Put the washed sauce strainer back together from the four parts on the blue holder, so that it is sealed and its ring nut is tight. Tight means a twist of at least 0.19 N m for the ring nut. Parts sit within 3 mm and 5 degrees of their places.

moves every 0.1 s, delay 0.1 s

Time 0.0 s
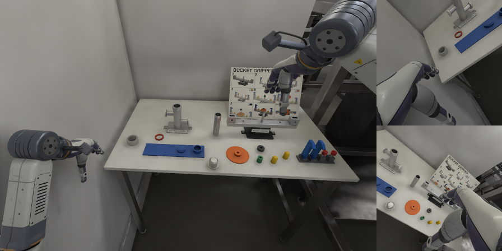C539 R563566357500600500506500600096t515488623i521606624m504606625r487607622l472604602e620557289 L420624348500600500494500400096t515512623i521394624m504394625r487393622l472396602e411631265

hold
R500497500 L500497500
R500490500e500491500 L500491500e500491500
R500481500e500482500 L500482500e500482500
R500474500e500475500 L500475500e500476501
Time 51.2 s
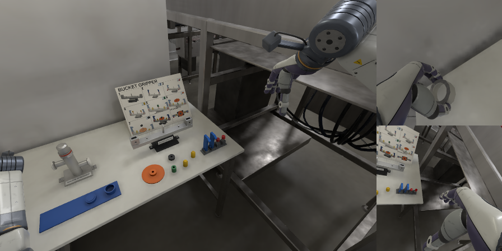C539 R563566357500600500506500600096t515488623i521606624m504606625r487607622l472604602e620557289 L338662325500600500584500555052t516487624i523420625m506419626r491459558l479460552e407626271

L516470528499509500500
L520461538499512500500
L520463537499511500500i500504500r500499499l500499499
L520462537500511499500
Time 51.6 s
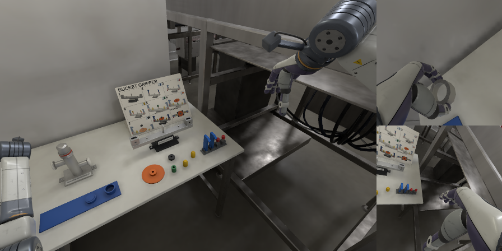C539 R563566357500600500506500600096t515488623i521606624m504606625r487607622l472604602e620557289 L345649338500600499590501543052t515487624i523420625m507419625r490458557l478459551e408622278

L520463536500511499500
L520462536500512500500
L520462536499511500500
L521463537499511500500
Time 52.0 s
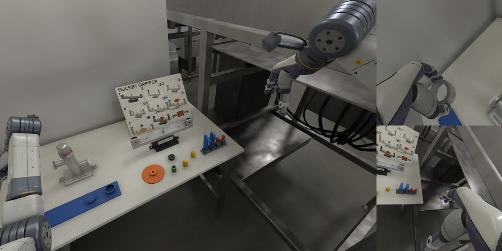C539 R563566357500600500506500600096t515488623i521606624m504606625r487607622l472604602e620557289 L353634352500600499596501528052t515487624i524420625m507419625r490458556l478458551e409615289

L521466538500511499500
L521472540500512499500
L522478542500512500500
L523487543500511500500
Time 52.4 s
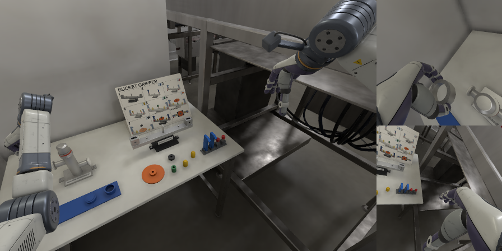C539 R563566357500600500506500600096t515488623i521606624m504606625r487607622l472604602e620557289 L361623368500600498599500513052t515487624i524420625m507419625r490458556l478458551e413605300

L523497541500511500500
L518509533500510500500
L512517521500508500500
L505514510500505500500
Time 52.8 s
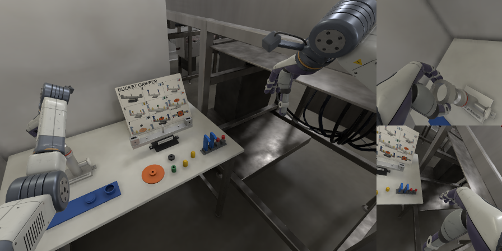C539 R563566357500600500506500600096t515488623i521606624m504606625r487607622l472604602e620557288 L369625382500600497600500499052t515487624i524420625m507419625r490458556l478458551e417599306

L501506502
hold
L500499499501500500500
hold
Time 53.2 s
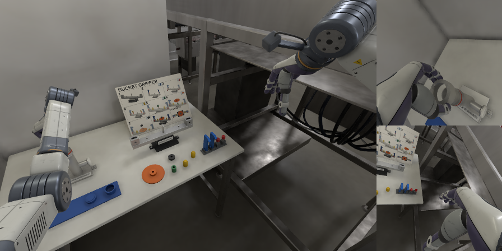C539 R563566357500600500506500600096t515488623i521606624m504606625r487607622l472604602e620557289 L369627382500600497600500497052t515487624i524420625m507419625r490458556l478458551e418599306

hold
L500500500
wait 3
L501506499501500500500
L501513499
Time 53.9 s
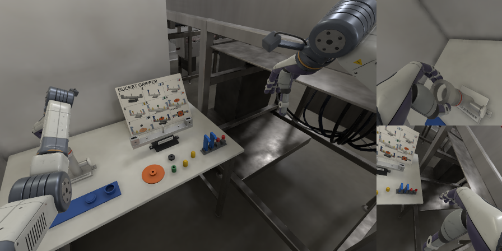C539 R563566357500600500506500600096t515488623i521606624m504606625r487607622l472604602e620557289 L369627382500600498600500497052t515487624i524420625m507419625r490458556l478458551e418600305

L501520499501500500500
L500521500
L500519500
L500513500
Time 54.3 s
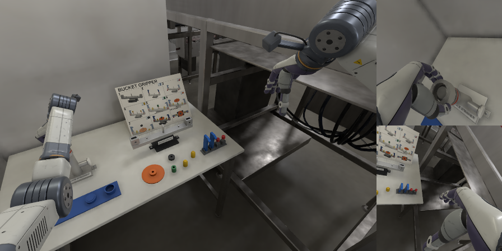C539 R563566357500600500506500600096t515488623i521606624m504606625r487607622l472604602e620557289 L369635382500600499600500497052t515487624i524420625m507419625r490458556l478458551e419603303

L501509500
L500507500
L500506499
L500506499
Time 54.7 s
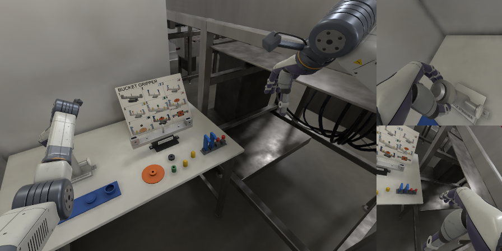C539 R563566357500600500506500600096t515488623i521606624m504606625r487607622l472604602e620557289 L369639382500600499600500497052t515487624i524420625m507419625r490458556l478458551e419604303

hold
L500501500
hold
hold
L500500500500522500500e489518482
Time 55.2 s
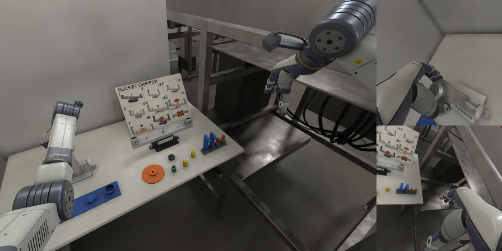C539 R563566357500600500506500600096t515488623i521606624m504606625r487607622l472604602e620557289 L369640382500600499600500497052t515487624i524420625m507419625r490458556l478458551e419604303

L500500500500544499500
L500500499500557499500
L499500499500559499500
L499500499500558500500
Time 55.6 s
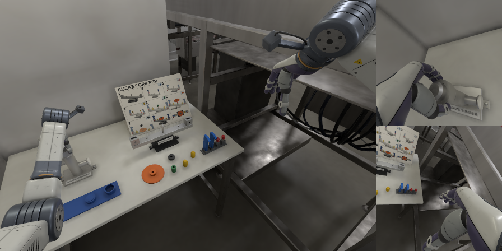C539 R563565357500600500506500600096t515488623i521606624m504606625r487607622l472604602e620557289 L369640382500600498582499443052t516487624i524420625m507420625r490458556l478458551e410614290

L499500500501554500500
L499500500501536499500
hold
Lt498487499m500506499r500499500
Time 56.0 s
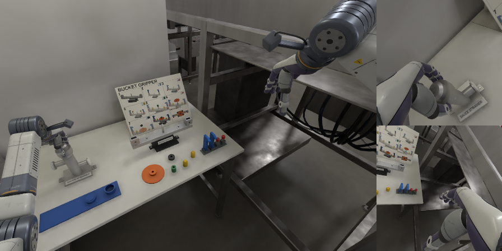C539 R563565357500600500506500600096t515488623i521606624m504606625r487607622l472604602e620557289 L369640382499600499534499406052t516488624i524421625m507420625r490458556l478458551e403613285

hold
L499500500500500500500
L498500503500499500500t499493499i500501500m500503499
L496500508501497500500t501500500i500499500m500501500r500501500
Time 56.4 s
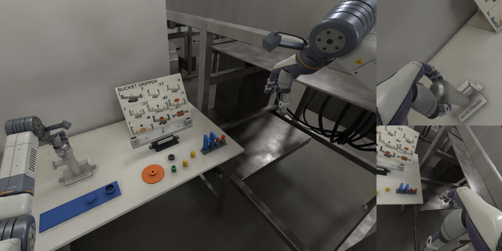C539 R563566357500600500506500600096t515488623i521606624m504606625r487607622l472604602e620557289 L369640382499600499534499406052t516488625i524421625m507420625r490457556l478458551e403613285

L486500512501495499500t500502500i500497500m500497500
L471500516501494499500t500501500i500495500m500494500
L464501521500494500500t498501500i500490500m500489500r500501502l500501501
L470501529501494501500t498494500l501502505
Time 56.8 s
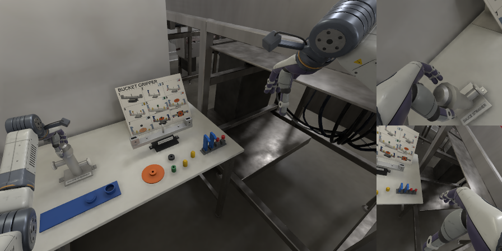C538 R563565358500600500506500600096t515488623i521606624m504606625r487607622l472604602e619557290 L362640386500600499540499408072t514504624i524417625m507417625r490458556l478458551e401606292

L491502534500494500500t504492501r500501506l500501504
L511501532500493500500t506493501r500501504l501502504
L526499522500493500500t507495501l501501504
L534500507500493501500t509500501r500500502l501501504
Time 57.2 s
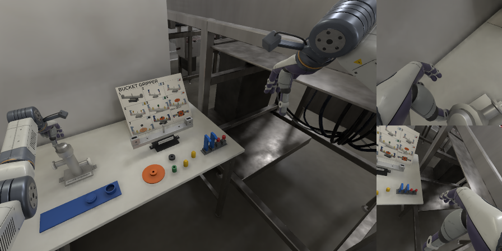C539 R563566357500600500506500600096t515488623i521606624m504606625r487607622l472604602e621557288 L359640397501600499547499412067t510491624i524410625m507410625r490459561l478461556e406594301

L530501490500494501500t507506500r500500502
L520503475500494500500t504508500r500500502
L502503467500494500500t500510499r500500502l500500501
L485503467500494500500t496510499r500500502
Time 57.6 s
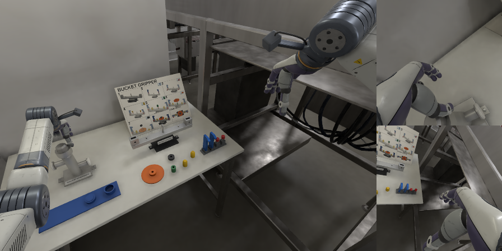C539 R563566357500600500506500600096t515488623i521606624m504606625r487607622l472604602e620557288 L369640393500600500554500416067t523492625i524410625m507410625r490460564l479461559e407608294

L470502476499494500500t492508499
L461502489499494500500t491502500
L462501507500494500500t487494501
L469501525501494500500t487486502
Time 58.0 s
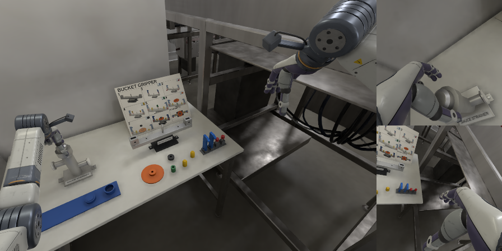C538 R563565358500600500506500600096t515488623i521606624m504606625r487607622l472604602e619557290 L359641386500600499560499420089t523514622i524410625m507410625r490460565l479461559e402607293

L490503536500494500500t494482501
L514503534499493500500t501487501
L530500521500493501500t503492500
L536498503501493500500t507498501
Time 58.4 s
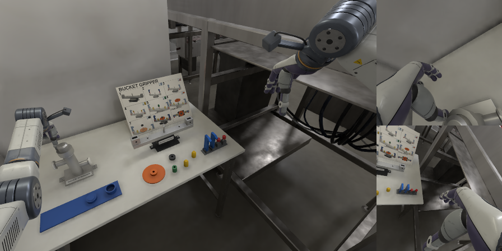C539 R563566357500600500506500600096t515488623i521606624m504606625r487607622l472604602e621557288 L358641396501600499566499425066t507490623i524410625m507410625r490460565l479461560e408595301

L528501484500494500500t507504501
L515503470500494500500t504510501
L497504465499494500500t499513500
L480504466499495500500t493514499
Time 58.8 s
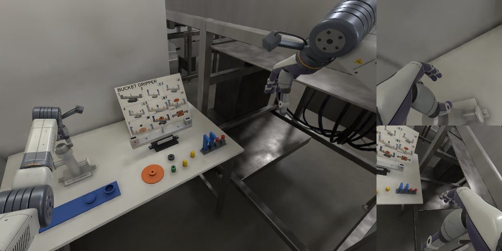C539 R563566357500600500506500600096t515488623i521606624m504606625r487607622l472604602e620557288 L367641391500600501572500431064t525489625i524410625m507410625r490460565l479461560e409609294

L467503476499496500500t490509499
L460502492499496500500t486498500
L462501511500495501500t485490501
L474501530501494500500t490483501
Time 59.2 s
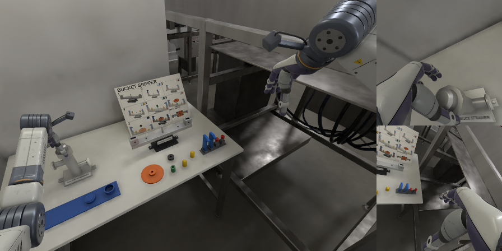C538 R563565358500600501506499600096t515488623i521606624m504606625r487607622l472604602e619557290 L356641385500600499576499436085t512510622i524410625m507410625r490460565l479461560e403606295

L499504536500494500500t499488501
L521501530t503492501
L533499515500496501500t506497501
L535499497500495500500t508503501
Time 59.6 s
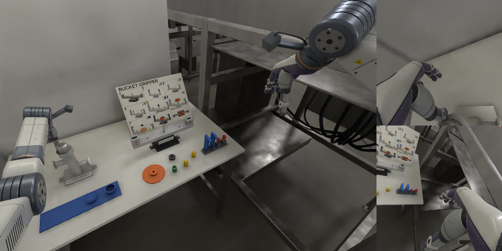C539 R563566357500600500506500600096t515488623i521606624m504606625r487607622l472604602e620557288 L357642395500600500580499440062t507487624i524410625m507410625r490460565l479461560e409595302

L524501479500493500500t506510500
L510504466500493500500t501514500
L504504465499491500500t496514499
L508505471499488500500t490511499
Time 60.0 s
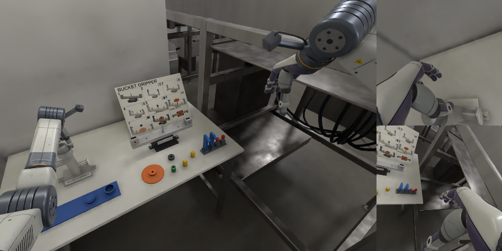C539 R563566357500600500506500600096t515488623i521606624m504606625r487607622l472604602e620557288 L366642388500600501585500447071t526496624i524410625m507410625r490460565l479461560e410609294

L510503482499488500500t489503500
Lt493499500
L503501499t498496501
Lt501495500
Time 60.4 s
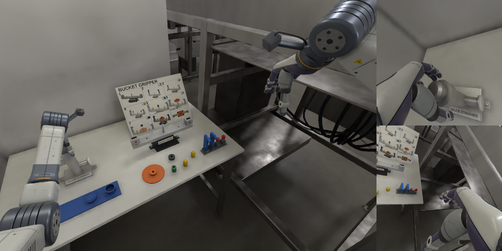C539 R563565357500600500506500600096t515488623i521606624m504606625r487607622l472604602e620557289 L369642382500600500591500459077t513501624i524410625m507410625r490460565l479461560e413613293

L501500500500500500500
Lt501498500
hold
Lt500492500i500507500m500506500
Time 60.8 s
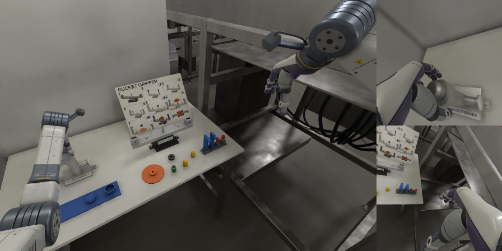C539 R563565357500600500506500600096t515488623i521606624m504606625r487607622l472604602e620557289 L369642382500600500591500459072t515497624i524410625m507410625r490460565l479461560e413613293

Lt500487500i500513500m500512500
Lt500487500i500512500m500512500
Lt500488500i500512500m500512500
Lt501497500i500501500m500501500
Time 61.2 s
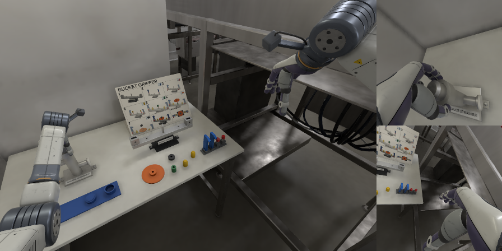C539 R563565357500600500506500600096t515488623i521606624m504606625r487607622l472604602e620557289 L369642382500600500591500459053t515489624i524421626m507420626r490460565l479461560e413613293

Lt501489499i499504499m499504499r500500498l500500498
L500501500t502480498i498508499m499507498r500500497l501500497
Lt502477497i499510499m499509498
L499500500500503500500t502476496i499512498m500511497r500500497l501499497
L499501500500522500500r500500497
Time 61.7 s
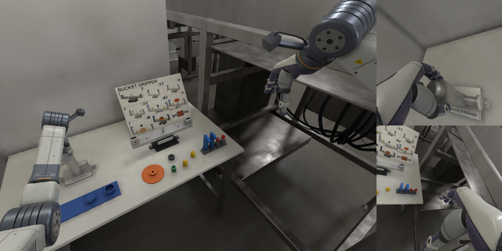C539 R563566357500600500506500600096t515488623i521606624m504606625r487607622l472604602e620557289 L369643382500600500590500457051t515487624i524421625m506420625r490460562l479461556e412613293

L499501500500544500500l500500498e476508475
L499501500500556500500t500477496i499511499r500500497l500500498
L499501500500559500500
L499500500501558499500t497477496r500499497l500499498
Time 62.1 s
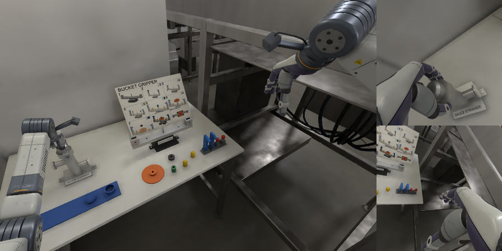C539 R563566357500600500506500600096t515488623i521606624m504606625r487607622l472604602e620557289 L369643383500600499544499410050t520487624i524422625m506421625r491460559l479460554e402614285

L498500500501555499500t493478496l500499498
L497500499501538500500t487479496m501511498r499499498
L493499499502517500500t485480496i499507499r499499499l500499499
L492500499501505500500t481481496l500499499
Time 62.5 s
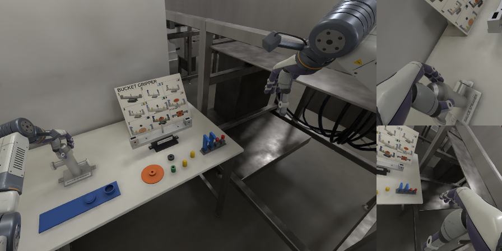C539 R563566357500600500506500600096t515488623i521606624m504606625r487607622l472604602e619557289 L370643382500600499494499400044t527483624i524426625m506422625r490459556l478459552e396608285

hold
Lt481482496m500511498r500498499
L490500500t490490499i500503500m500506499r500499500
Lt500499500i500500499m500501500r500501500
Lt500502500i500498500m500498500
